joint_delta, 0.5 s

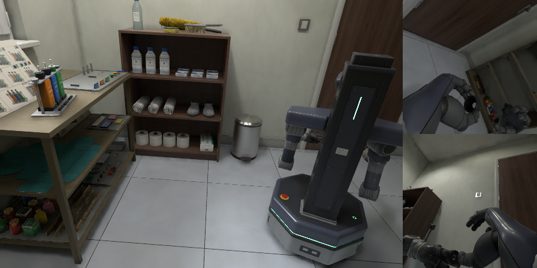R joints 63 9 -49 89 122 -76 -75, 455 -110 458, 31 94 -17, 30 8 95, 53, tips 14 13 124, 24 81 125, 6 81 125, -10 40 66, -22 39 60. L joints 5 19 -3 81 81 -71 26, 510 -3 413, -24 -97 6, -93 25 25, 28, tips 15 -26 124, 23 -70 125, 6 -70 125, -10 -43 56, -22 -42 51. Torso joints 18. Base. Camera -1315 225 1199, 83 34 -45, 40 -92 5

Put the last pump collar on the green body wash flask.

R500500500499500500499500t499500500m500500500r500500500l500500500 L589502407501588474518485t501486496i499508498m500507498r500501500l500500501 B500500500
